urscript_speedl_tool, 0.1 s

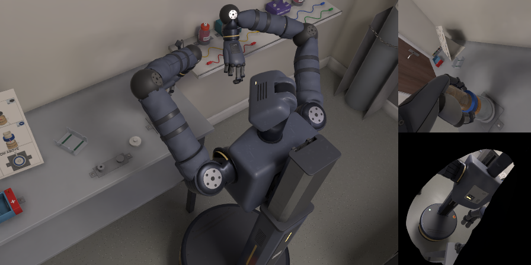R 215 1001 1074, 0 100 0, 26 0 -96, 44, tips 15 18 125, 23 76 125, 6 76 125, -10 40 66, -21 39 60. L -58 1104 1049, 0 100 0, 95 0 31, 52, tips 16 -15 125, 21 -82 125, 4 -84 125, -13 -80 121, -27 -82 109. Base. Camera 2063, 6 78 62, 100 -8 0

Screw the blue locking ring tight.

speedl(in_tool([0.000, 0.000, 0.000, 0.00, 0.00, 0.00]), a=5) # right
rq_move(139) # right
set_thumb([0.000, 0.000, 0.000]) # right
set_index([0.000, 0.000, 0.000]) # right
set_middle([0.000, 0.000, 0.000]) # right
set_ring([0.000, 0.000, 0.000]) # right
set_little([0.000, 0.000, 0.000]) # right
speedl(in_tool([-0.009, 0.004, 0.001, -0.01, -0.01, 1.93]), a=5) # left
rq_move(157) # left
set_thumb([-0.003, -0.012, -0.008]) # left
set_index([0.001, 0.023, 0.001]) # left
set_middle([-0.002, 0.028, -0.003]) # left
set_ring([0.000, 0.023, 0.000]) # left
set_little([0.000, 0.026, -0.005]) # left
set_base([0.000, 0.000, 0.00])
